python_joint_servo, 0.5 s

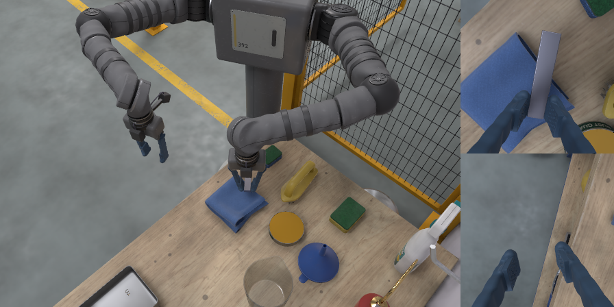R joints 106 34 -98 89 -114 113 -158, 569 -174 169, 0 0 -100, 9 100 0, 45. L joints 103 28 -105 94 -108 96 -130, 542 102 80, 0 0 -100, -25 97 0, 19. Camera 1100 289 1086, -53 -22 -82, -33 94 -5
right.servo_j([1.852, 0.601, -1.704, 1.547, -1.981, 1.964, -2.756])
right.gripper.move(0.045)
left.servo_j([1.793, 0.484, -1.841, 1.646, -1.886, 1.668, -2.277])
left.gripper.move(0.019)

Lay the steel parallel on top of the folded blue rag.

left.servo_j([1.773, 0.341, -1.878, 1.395, -1.833, 1.643, -2.783])
left.gripper.move(0.000)
